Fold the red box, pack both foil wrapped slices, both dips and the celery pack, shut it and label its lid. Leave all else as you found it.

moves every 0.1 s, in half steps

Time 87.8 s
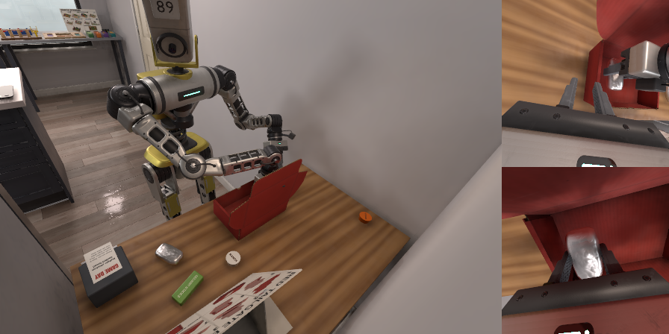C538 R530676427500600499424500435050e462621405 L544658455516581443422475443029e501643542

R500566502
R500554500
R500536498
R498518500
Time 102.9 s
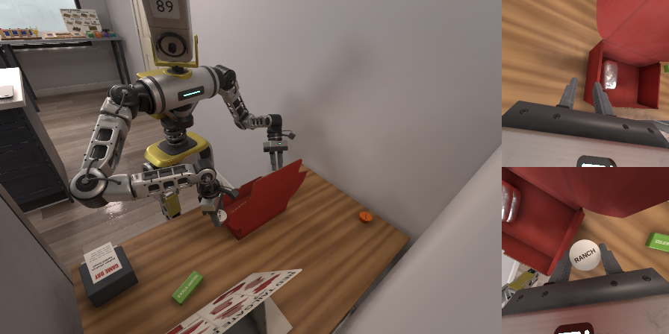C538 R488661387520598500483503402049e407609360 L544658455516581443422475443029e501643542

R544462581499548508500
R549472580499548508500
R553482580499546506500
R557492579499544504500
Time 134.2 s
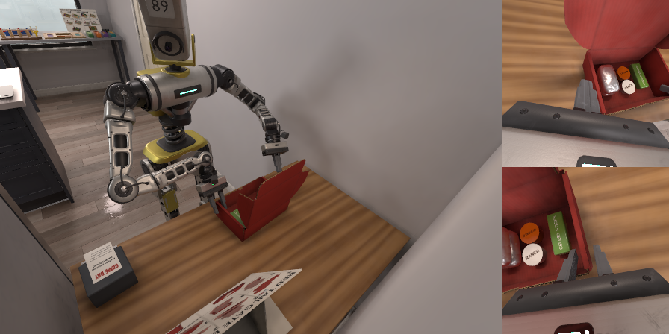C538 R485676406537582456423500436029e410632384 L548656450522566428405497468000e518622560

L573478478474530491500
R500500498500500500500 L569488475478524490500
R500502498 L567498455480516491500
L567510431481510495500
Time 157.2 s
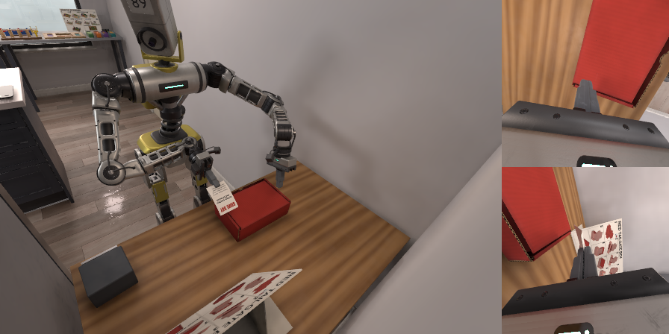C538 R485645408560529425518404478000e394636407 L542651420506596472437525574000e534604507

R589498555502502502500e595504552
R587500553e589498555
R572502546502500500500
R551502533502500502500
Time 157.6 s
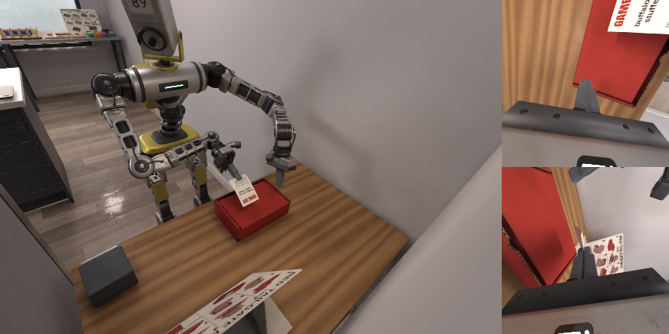C538 R504644419559530425519405476000e413636419 L542651420506596472437525574000e534604507

R526500518
R507500505
hold
hold
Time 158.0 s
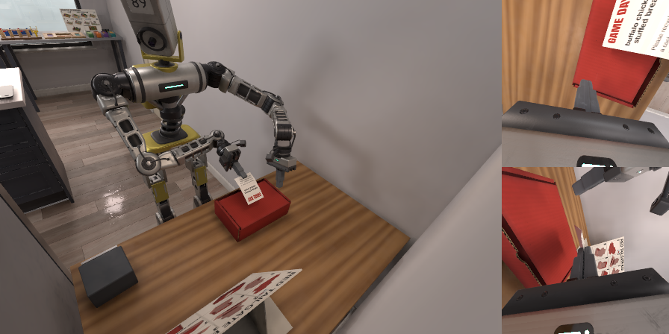C538 R507644421558531425519405476000e416635421 L541651420506596472437525574000e534604507

R508530488
R514558479500502500500 L495502497
R510562480 L473516476
R506554491 L445530457500502500500
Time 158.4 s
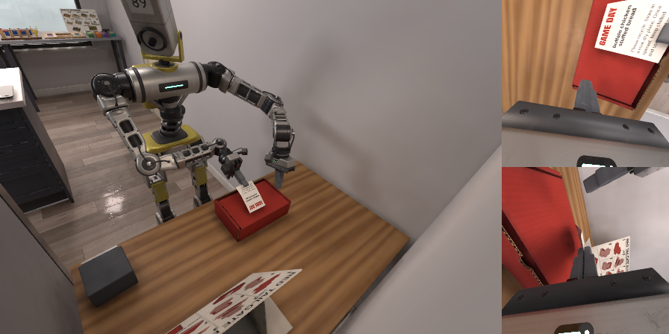C538 R509654418558531424519405476000e415637423 L539653418505596472437525574000e533605505

R500546498 L431536448
R495538505 L432536450500502500500
R496534509 L435542457
R497530507 L442546464e475516464
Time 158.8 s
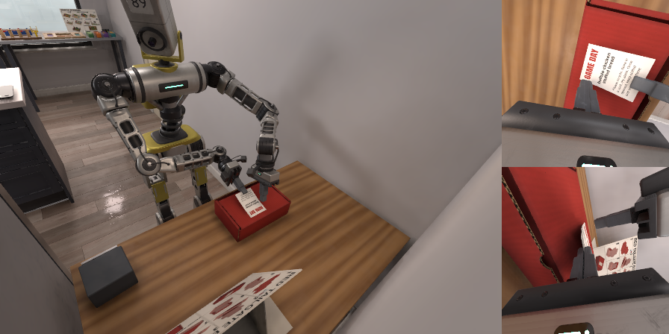C538 R509663419558531424519405476000e414639425 L524661407505596472439525575000e527610495

R498518502 L465540478
L489530494
L498522500
L502514500
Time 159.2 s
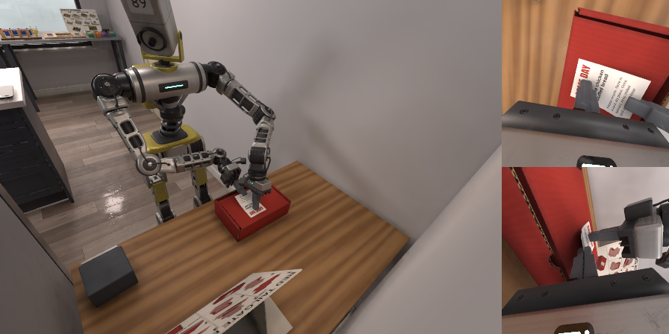C538 R508665419558531424519405476000e414639426 L520668404505596472438525575000e524612492

L502510500
R500500502500500500514
R500500502500500500511
hold
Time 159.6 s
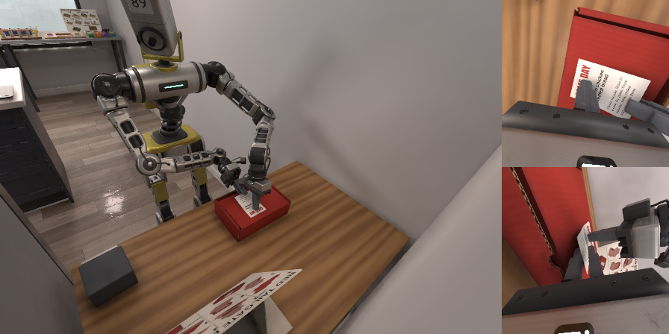C538 R508665419558531424519405476011e414639426 L520668404505596471438525575000e524613492

hold
R498502500
R490500510e498500498
R480496522e494504499
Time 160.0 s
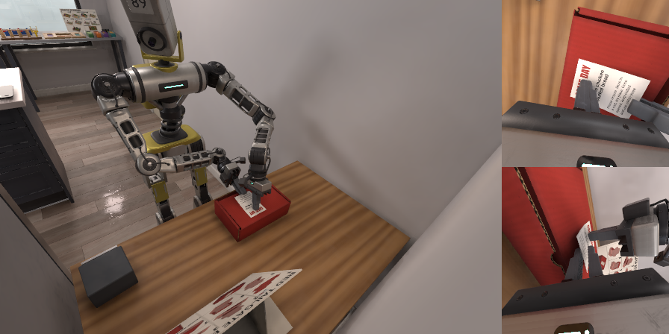C538 R507665420558531424519405476011e414639426 L520668404505596471438526575000e524613492

R465486531502502502500e484508499
R452480535505502503500
R437470536507500505500
R433464535509500506500
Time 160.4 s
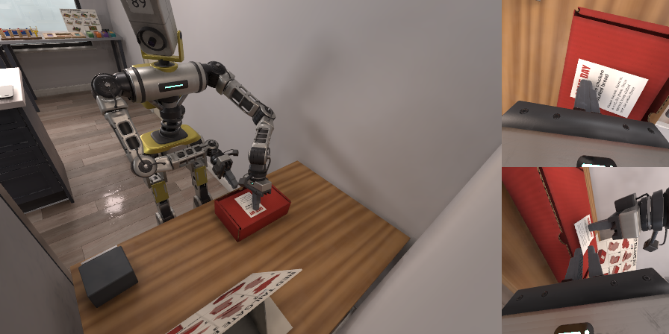C538 R497661428557535426521406473011e408642425 L520668404505596471438526575000e524613491

R457476520
R487492505
hold
hold
hold
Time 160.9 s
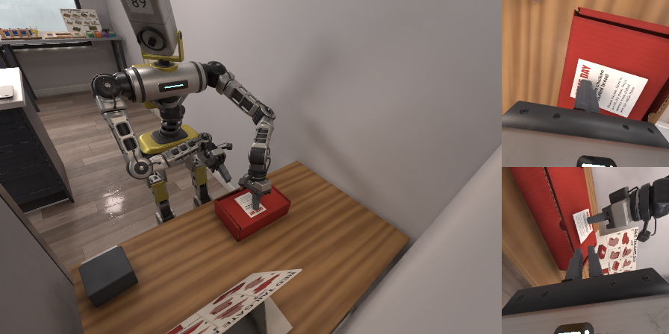C538 R491657431556537426523407470011e405643425 L520668404505596471439526575000e524613492

hold
R504500497
hold
hold
hold
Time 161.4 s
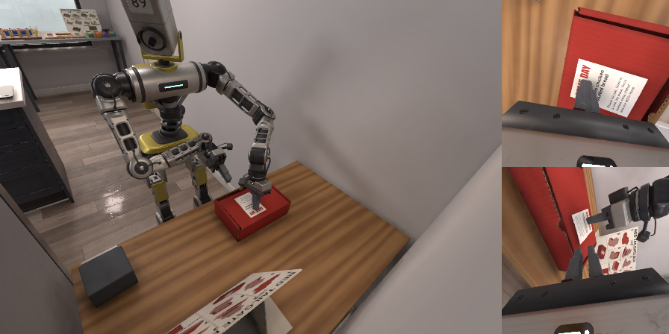C538 R491657431556537426522407470011e406643425 L520668404505596471439526575000e524613492

R472488491505500503509 L498492502
R442474484509500506519 L497476507502500502520
R430470482510500508500e457496465 L487474517515502503500
R432472484508500509510e458496469 L477484529532504506500
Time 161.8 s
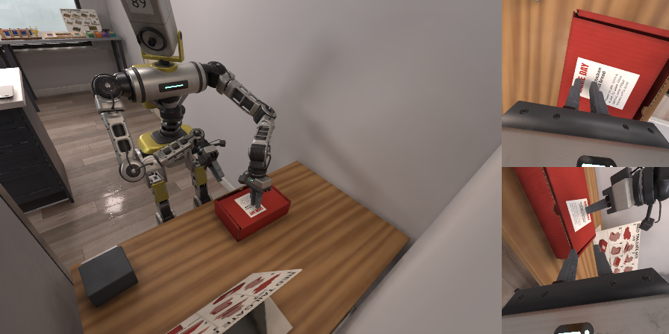C538 R481653428555544429526410465030e399643420 L518665406504597476439521576020e525611491

R434472482509500506500e447508487 L479506528540504507500
R438474483509502506500e442516505 L486520521540502507500
R461484489e465510509 L492526512525500505500
Re489504504 L496526503
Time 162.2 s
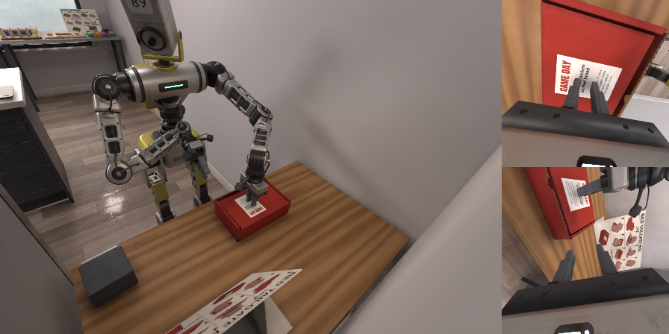C538 R469648425553550431530413460040e389644419 L515668411499600502439498580020e520609482

R500500500 L500520502
L500508500
L500494502
L498478500500500500540
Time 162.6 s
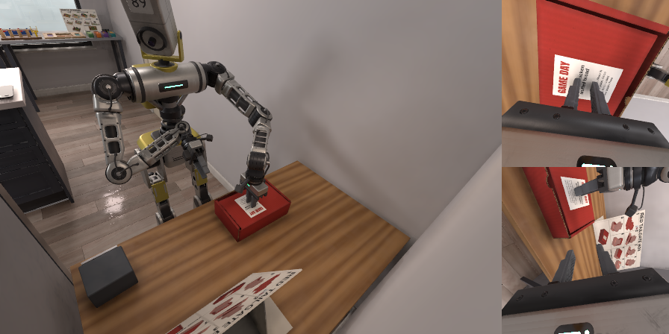C538 R469648425552550431530413460040e388645419 L515669411499600502439497579020e520609482

L490472492500500500540
L481480483500500500540
L479498484500500500520
L483514487
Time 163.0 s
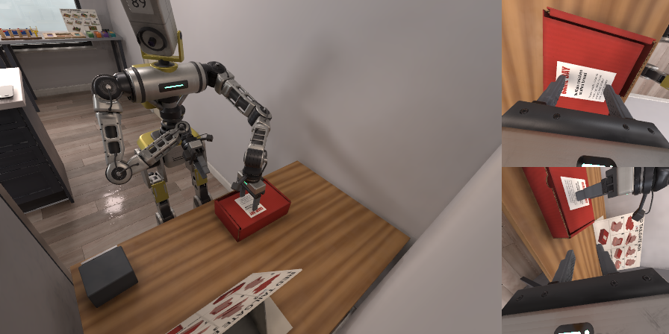C538 R469647425552550431530413460040e389645419 L511665408499600502439497579072e518608479

L491526494
L498530498
L498520498
L498508500
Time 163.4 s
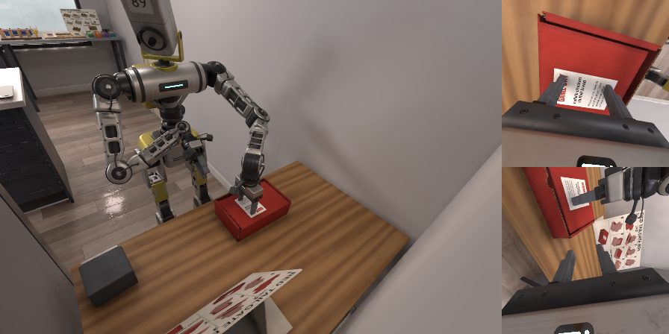C538 R469647425553550431530413460040e389645419 L510669407499600502439498579072e517609478

L498494500
L503478504
L526472520
L545482536
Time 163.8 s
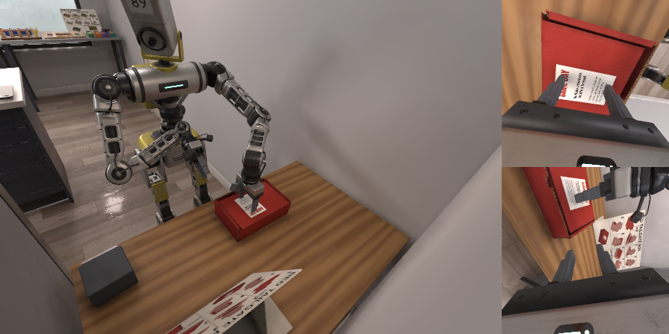C538 R469648425552550431530413460040e388645419 L512665409499600502439498579072e519608480

L543502535
L528518521
L512526510
L505526505
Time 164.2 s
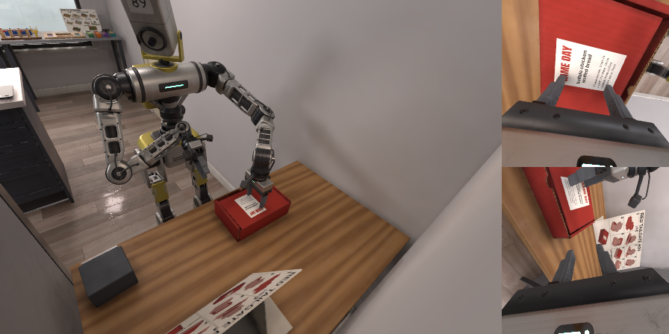C538 R469647425552550431530413460040e389645419 L519668414498600502439497579072e522609485

L500516500
L500510500
L500510500
hold
hold
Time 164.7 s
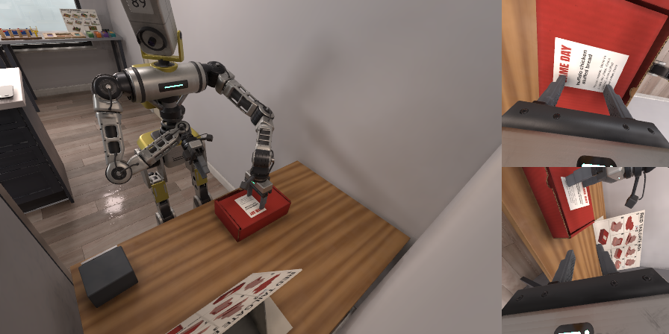C538 R469647425552550431530413460040e388645419 L519669414499600501439498579071e522610486

L500474500
L503440506500500502500
L512430530490500500500e540476550
L520444561479498496500e554486596
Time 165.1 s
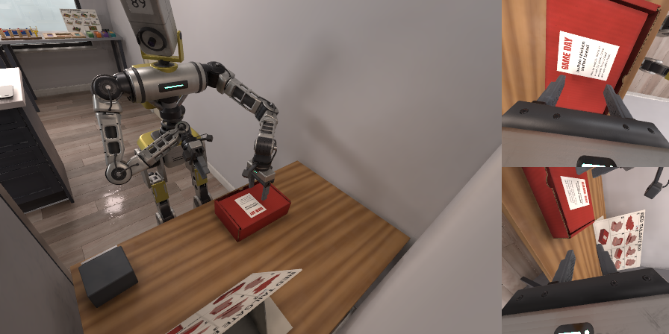C538 R469648425552550431530413460040e389645419 L521657419500600496439503579072e527606490

L526452573475498495500
L526454573473498495500
L526454573473498495500
L523458569477500496500
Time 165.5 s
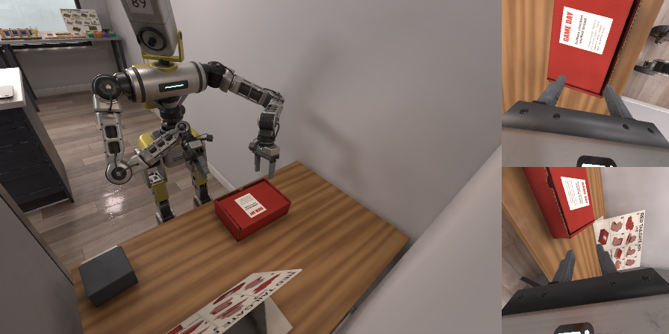C538 R469647425552550431530413460040e388645419 L527647435505597475439522576072e536604516

R500500500 L514474540486500499500
L504492511
hold
hold
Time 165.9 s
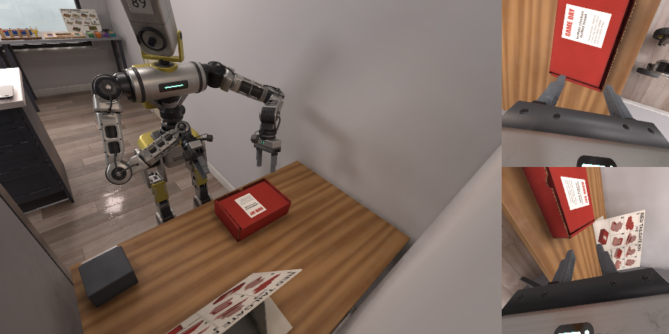C538 R469648425552550431530413460040e388645419 L528645438505596471439526575072e537602525

hold
hold
hold
hold
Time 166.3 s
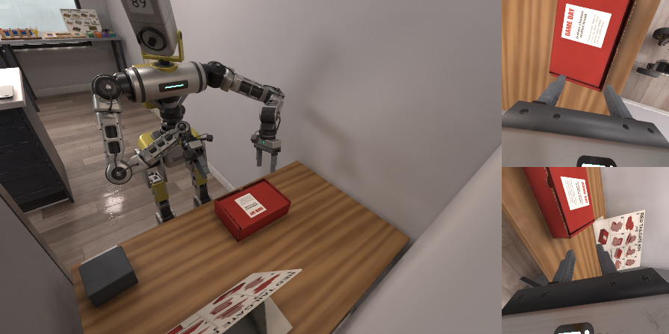C538 R469647425552550431530413460040e388645419 L528645439505596471439526575072e537602525

hold
hold
hold
hold
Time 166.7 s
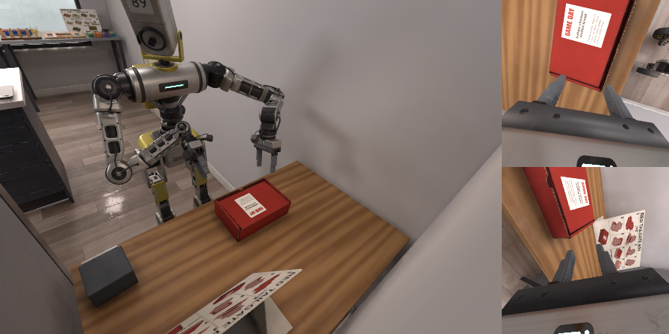C538 R469647425552550431530413460040e389645419 L528645439505596471439526575072e537602525

done
